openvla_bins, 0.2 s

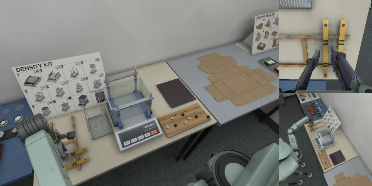R -333 268 641, -1 65 76, 39 70 -59, 30. Base. Camera 1542, 1 -65 -76

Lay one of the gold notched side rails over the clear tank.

128 136 136 128 128 128 65 128 128 128
